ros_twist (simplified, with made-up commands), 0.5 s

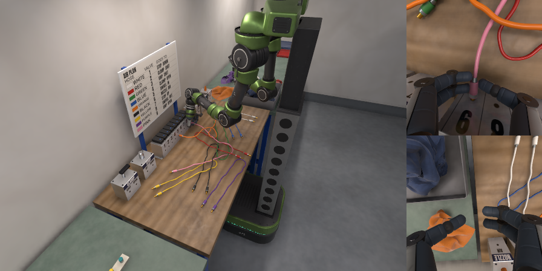R 299 -422 173, -10 0 -99, 0 100 0, 26, tips 0 -22 130, 12 21 131, -12 21 131. L 478 23 35, -1 -27 -96, 3 96 -27, 10, tips 0 14 130, 12 -11 131, -12 -13 131. Base. Camera -145 1180 969, 34 -71 -62, -91 -41 -3

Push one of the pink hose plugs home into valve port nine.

right_twist: {linear: {x: 0.000, y: 0.000, z: 0.000}, angular: {x: 0.00, y: 0.00, z: 0.00}}
right_gripper: {position: 0.027}
right_thumb: {thumb_x: 0.000, thumb_y: 0.000, thumb_z: 0.000}
right_index: {index_x: 0.000, index_y: 0.000, index_z: 0.000}
right_middle: {middle_x: 0.000, middle_y: 0.000, middle_z: 0.000}
left_twist: {linear: {x: 0.003, y: 0.000, z: 0.001}, angular: {x: 0.00, y: 0.00, z: 0.00}}
left_gripper: {position: 0.007}
left_thumb: {thumb_x: 0.000, thumb_y: 0.003, thumb_z: 0.000}
left_index: {index_x: 0.000, index_y: 0.015, index_z: 0.000}
left_middle: {middle_x: 0.000, middle_y: -0.002, middle_z: 0.000}
cmd_vel: {linear: {x: 0.000, y: 0.000}, angular: {z: 0.000}}
